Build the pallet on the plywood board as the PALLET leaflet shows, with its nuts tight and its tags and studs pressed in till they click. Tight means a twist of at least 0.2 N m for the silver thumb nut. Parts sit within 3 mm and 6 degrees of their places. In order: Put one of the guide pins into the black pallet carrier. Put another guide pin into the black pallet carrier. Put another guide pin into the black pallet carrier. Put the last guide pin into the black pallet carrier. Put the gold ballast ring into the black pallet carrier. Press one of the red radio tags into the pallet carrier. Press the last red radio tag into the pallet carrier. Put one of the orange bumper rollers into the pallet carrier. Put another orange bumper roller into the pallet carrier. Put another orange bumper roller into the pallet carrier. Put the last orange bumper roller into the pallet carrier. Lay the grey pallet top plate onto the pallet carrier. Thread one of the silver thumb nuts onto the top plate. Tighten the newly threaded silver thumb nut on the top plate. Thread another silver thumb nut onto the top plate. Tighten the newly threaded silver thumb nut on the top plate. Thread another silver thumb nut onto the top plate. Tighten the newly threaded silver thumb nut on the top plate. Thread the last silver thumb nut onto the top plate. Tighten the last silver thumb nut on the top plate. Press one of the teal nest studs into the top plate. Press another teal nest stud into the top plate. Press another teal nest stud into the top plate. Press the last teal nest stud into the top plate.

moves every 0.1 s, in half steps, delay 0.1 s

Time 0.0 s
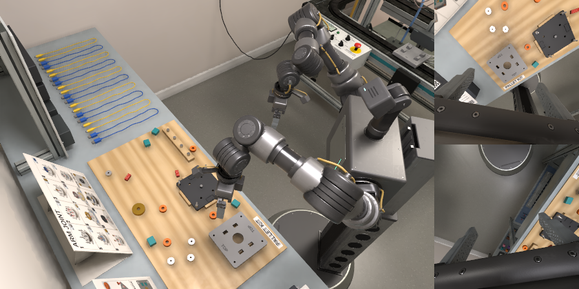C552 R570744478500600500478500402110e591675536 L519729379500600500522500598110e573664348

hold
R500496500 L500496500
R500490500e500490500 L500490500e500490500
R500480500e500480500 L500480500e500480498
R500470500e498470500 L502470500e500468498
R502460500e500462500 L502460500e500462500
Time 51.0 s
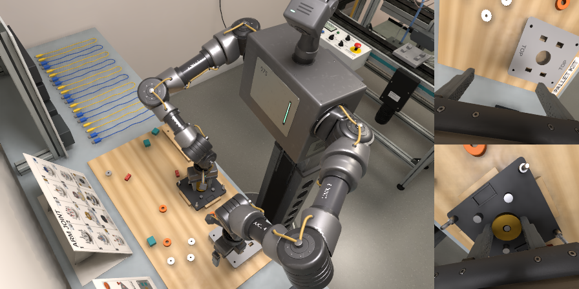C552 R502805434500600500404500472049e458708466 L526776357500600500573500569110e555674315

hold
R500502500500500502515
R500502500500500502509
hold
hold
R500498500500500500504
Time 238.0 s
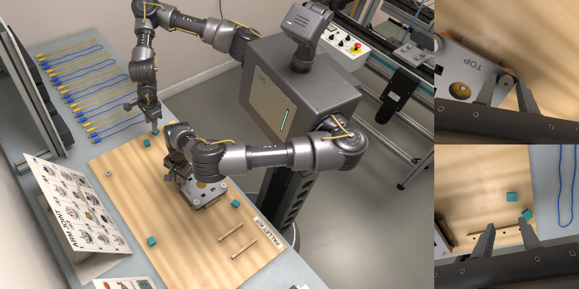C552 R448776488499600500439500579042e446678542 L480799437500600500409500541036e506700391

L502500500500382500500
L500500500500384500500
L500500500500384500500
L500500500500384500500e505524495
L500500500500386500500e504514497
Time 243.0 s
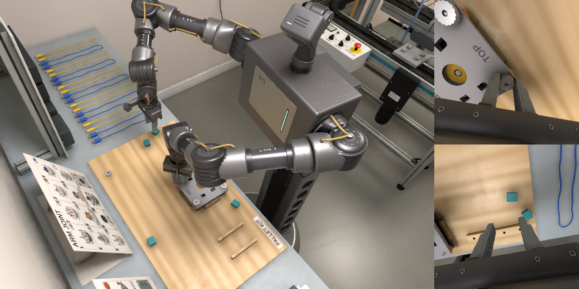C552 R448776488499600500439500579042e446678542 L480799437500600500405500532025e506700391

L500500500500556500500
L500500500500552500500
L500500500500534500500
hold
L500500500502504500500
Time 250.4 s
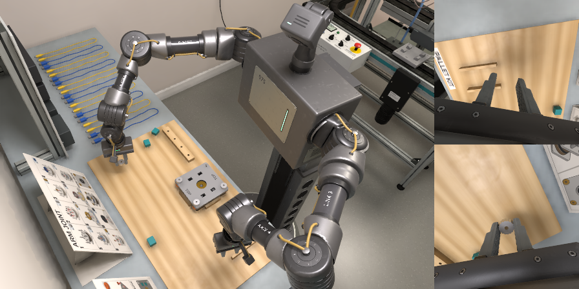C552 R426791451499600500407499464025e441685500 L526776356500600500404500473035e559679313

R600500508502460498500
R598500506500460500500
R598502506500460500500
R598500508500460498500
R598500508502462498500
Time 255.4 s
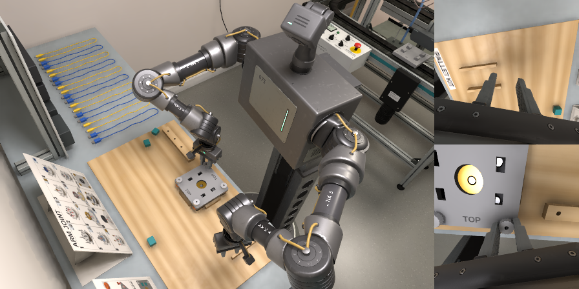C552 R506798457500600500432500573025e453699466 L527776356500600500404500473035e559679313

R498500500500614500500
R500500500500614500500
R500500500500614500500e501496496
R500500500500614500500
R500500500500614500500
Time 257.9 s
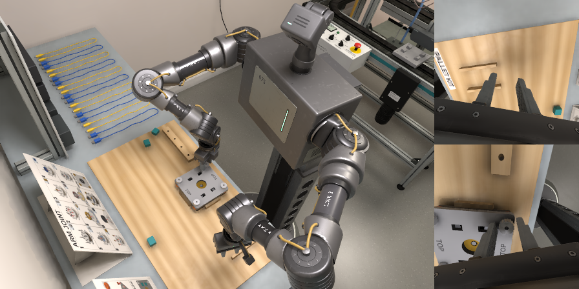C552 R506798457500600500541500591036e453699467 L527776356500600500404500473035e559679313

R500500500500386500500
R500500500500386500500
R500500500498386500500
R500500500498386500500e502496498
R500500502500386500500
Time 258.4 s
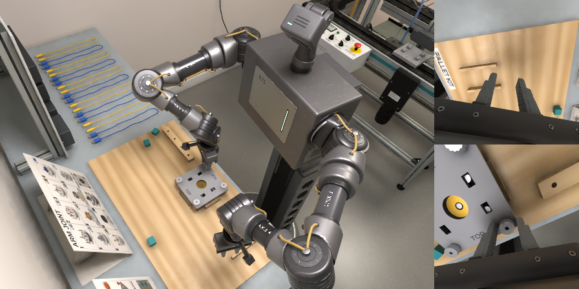C552 R506798457500600500445500583036e453699466 L527776356500600500404500473035e559679313

R500500500500386500500
R500500500500388500500
R500498500500386500500
R500500500500388500500
R500500500500386500500e502498498
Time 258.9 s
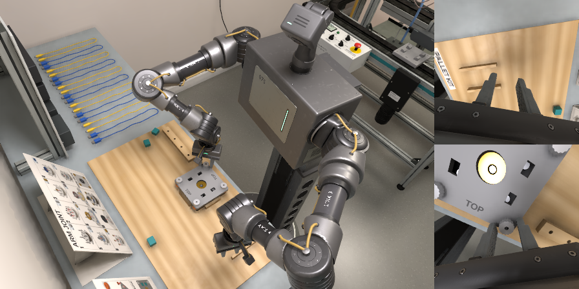C552 R506798457500600500400500498036e453700466 L527776356500600500404500473035e559679313

R500500500500386500500
R500498500500386500500
R502500500500388500500
R500500500500386500500e498500500
R500500502500386500500
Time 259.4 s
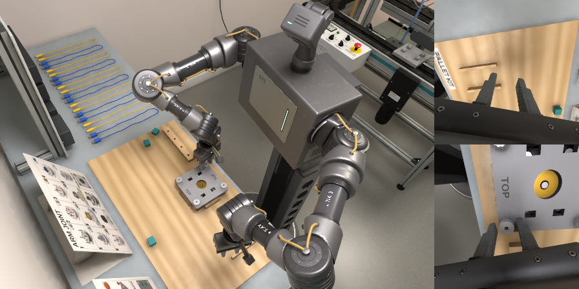C552 R506798456500600500447500415036e453700466 L527776356500600500404500473035e559679313

R500500502500386500500
R502500500500386500500e500498498
R500500500500386500500
R498500500500386500500
R500500500500394500464
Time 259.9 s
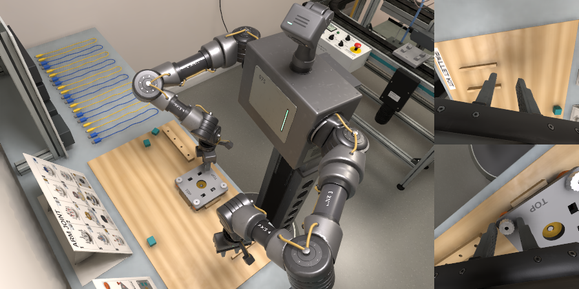C552 R506798457500600500543500410036e453700466 L527776356500600500404500473035e559679313

R500500500500424500500
hold
R500500500500530500500e503496495
R500500500500582500500
R500500500500610500500
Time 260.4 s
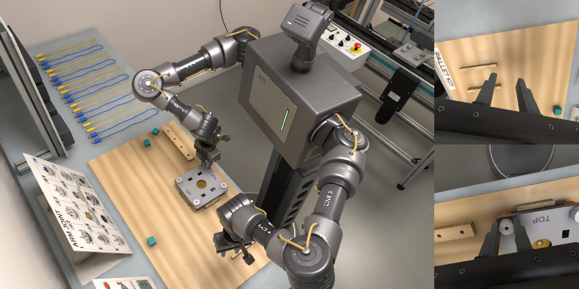C552 R506798457500600500558500418024e453700467 L527776356500600500404500473035e559679313

R500500500500616500500e500498498
R500500500500616500500
R500500500500616500500
R500500500500616500500e498498500
R500500500500616500500
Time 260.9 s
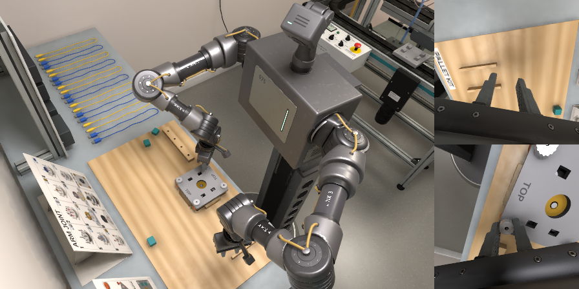C552 R506798457500600500461500408024e453700466 L527776356500600500404500473035e559679313

R500500500500616500500
R500500500500616500500e498498500
R500500502500616500500
R500500502500616500500
R500500502500616500500e502500500
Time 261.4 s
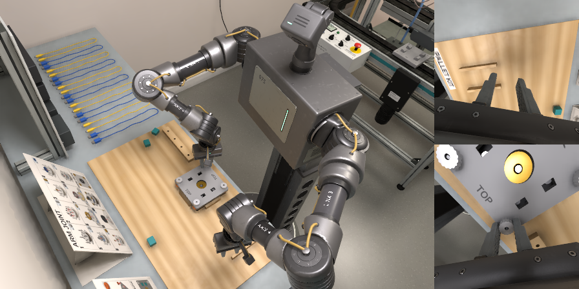C552 R506798456500600500401500486024e453699466 L527776356500600500404500473035e559679313

R500500502500616500500
R500500502500616500500
R500500502500616500500e504498497
R500500502500616500500
R500500502500616500500
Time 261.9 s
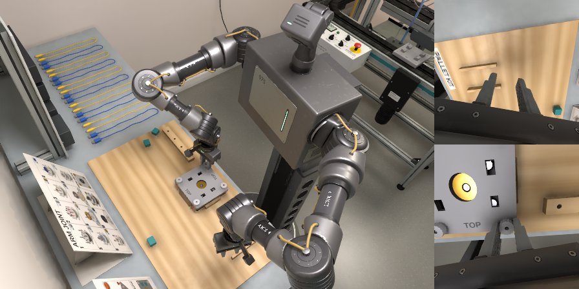C552 R506798456500600500444500583024e453699466 L526776356500600500404500473035e559679313

R500500500500616500500
R500500500500616500500e503496495
R500500500500616500500
R500500500500616500500
R500500500500618500500
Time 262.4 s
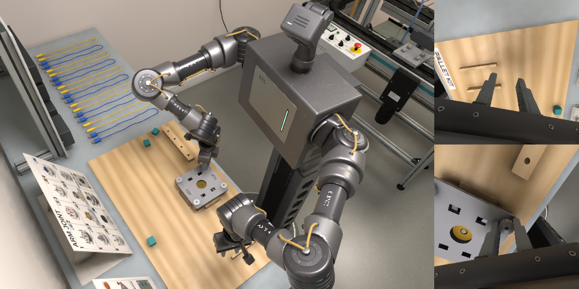C552 R506798457500600500542500591024e453699466 L527776356500600500404500473035e559679313

R500500500500616500500
R500500500500616500500e503496495
R500500500500616500500
R500500500500616500500
R500500500500610500500
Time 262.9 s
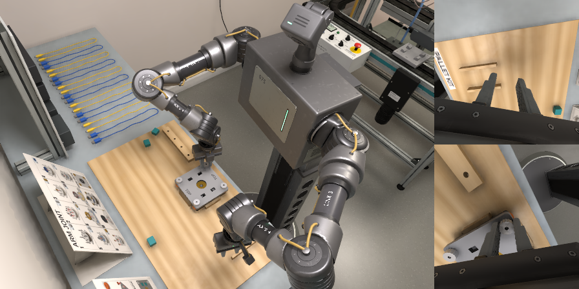C552 R506798457500600500599500512024e453699466 L527776356500600500404500473035e559679313

R500500500500572500500
hold
hold
hold
R500500500500494500515
R500500500500480500512
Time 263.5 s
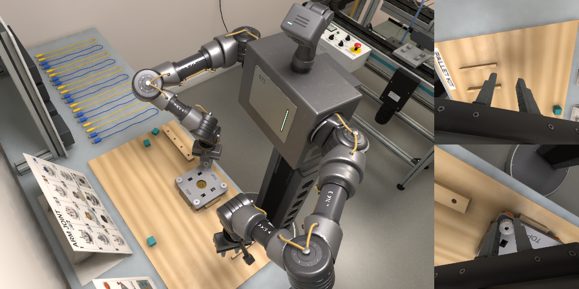C552 R506798457500600500598500481024e453699467 L527776356500600500404500473035e559679313

R500500500500446500500e505494493
R500500500500410500500
R500498500500390500500
R500500500500388500500
R500500502500386500500
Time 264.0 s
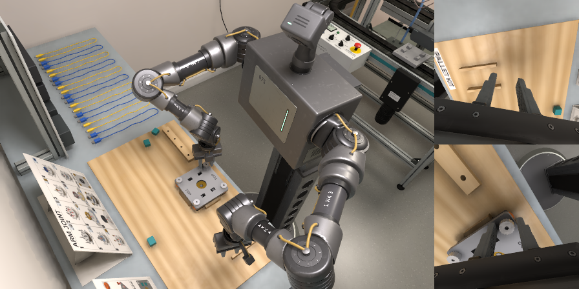C552 R506798456500600500590500544036e453699466 L527776356500600500404500473035e559679313

R500500502500388500500e505498495
R500500500500386500500
R500500500500386500500
R500500500500386500500
R500500500500386500500
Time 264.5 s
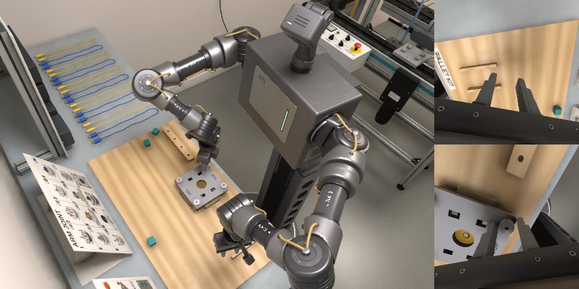C552 R506798457500600500512500599036e453699466 L527776356500600500404500473035e559679313

R500500500498386500500e502498498
R500500500498386500500
R500498500500386500500
R500498500500388500500
R500500500500388500500e502498498
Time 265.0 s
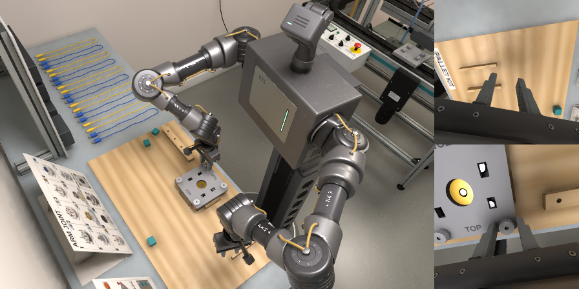C552 R506798456500600500423500563036e453699466 L527776356500600500404500473035e559679313

R500500502500388500500
R500500500500386500500
R502500500500386500500
R500500500500386500500e500500500
R500500500500388500500
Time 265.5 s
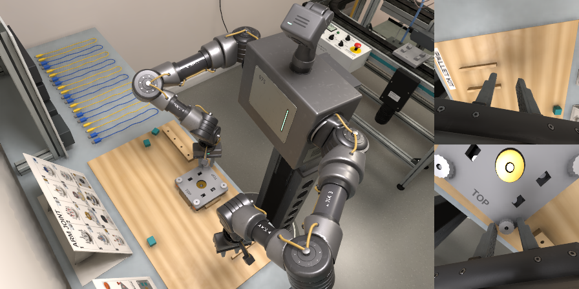C552 R506798457500600500405500470036e453700466 L527776356500600500404500473035e559679313

R500500500500386500500
R502500500500386500500e500500498
R500500500500386500500
R500500500500386500500
R500500502500386500500e498500502
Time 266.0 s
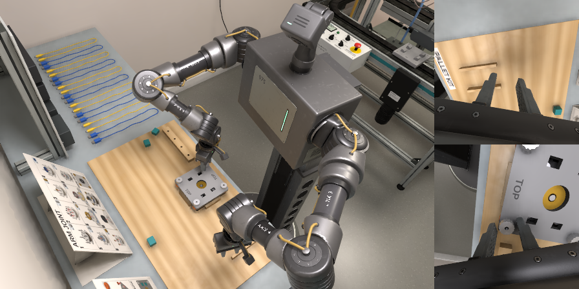C552 R506798456499600500464500407036e453700466 L527776356500600500404500473035e559679313

R500500502500388500500
R500498500500386500500
R500500500500394500464
R500500500500424500500e500496498
hold
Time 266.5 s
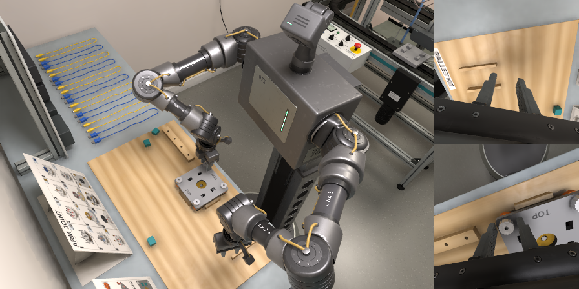C552 R506798457500600500564500423035e453700467 L527776356500600500404500473035e559679313

R500498500500530500500
R500498500500582500500
R500500500500612500500
R500498500500616500500
R500498500500618500500e500496498
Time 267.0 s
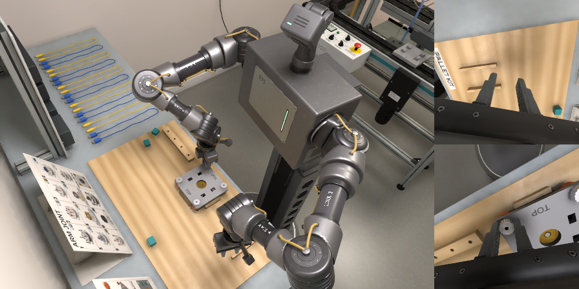C552 R506798457500600500520500402025e453700466 L526776356500600500404500473035e559679313

R500500500500616500500
R500498500500616500500
R500498500500618500500e496496501
R500498500500616500500
R500498500500616500500e498494498
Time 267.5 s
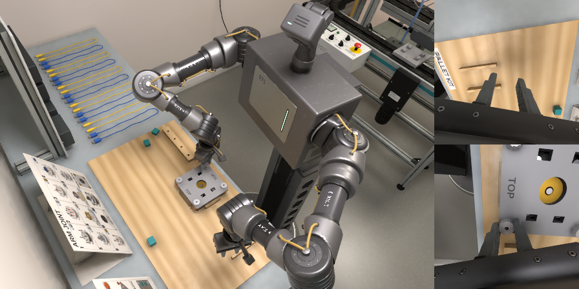C552 R506798456500600500434500425025e453700466 L526776356500600500404500473035e559679313

R500498502500616500500
R500498502500616500500
R500498502500616500500e502498500
R502498502500616500500
R502498502498616500500
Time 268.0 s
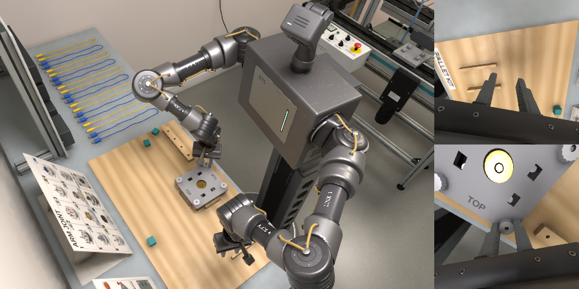C552 R506799456500600500404500527025e453699466 L526776356500600500404500473035e559679313

R502498502498616500500e498498500
R500498500500616500500
R500500500500616500500
R500500500500616500500e498496498
R500498500500616500500
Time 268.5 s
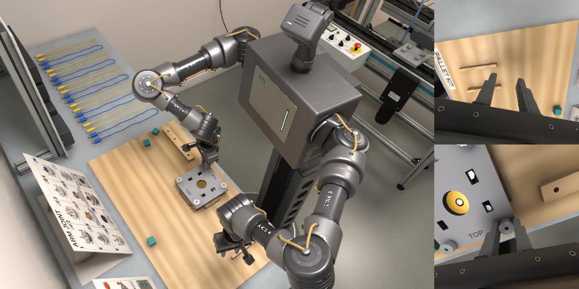C552 R506799457500600500473500596024e453699466 L527776356500600500404500473035e559679313

R500498500500616500500
R500500500500618500500
R500500500500616500500e500498500
R500500500500616500500
R500500500500614500500
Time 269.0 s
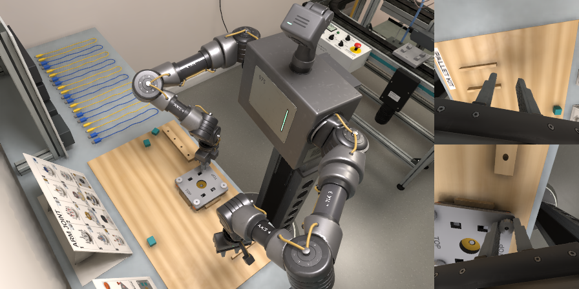C552 R506799457500600500568500573024e453699466 L526776356500600500404500473035e559679313

R500498500500616500500e500496498
R500498500500618500500
R500500500500608500500
R500498500500572500500
hold
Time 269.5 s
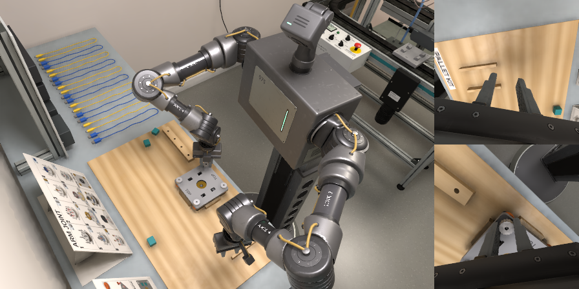C552 R506799457500600500599500485024e453699466 L526776356500600500404500473035e559679313

hold
hold
hold
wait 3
R502496500500494500514
R502496500500482500511
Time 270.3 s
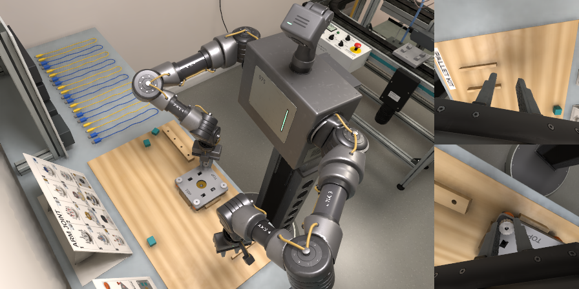C552 R506799457500600500598500481024e453700466 L526776356500600500404500473035e559679313

R500496500500446500500
R500498500500410500500e502496498
R500500500500392500500
R500500500500386500500
R500500500500386500500e502500498
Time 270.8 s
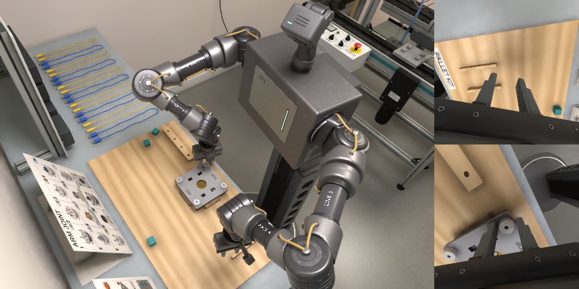C552 R506798457500600500586500551035e453699466 L527776356500600500404500473035e559679313

R500500500500386500500
R500500500500386500500
R500500502500386500500e500500500
R500500502500386500500
R500500500500386500500
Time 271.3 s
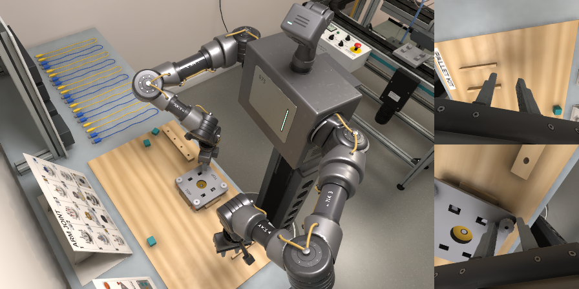C552 R506798457500600500502500600035e453699466 L527776356500600500404500473035e559679313

R500500500500388500500e502500498
R500500500500388500500
R500500500500386500500
R502500500500386498500e498498502
R500500500500386498500
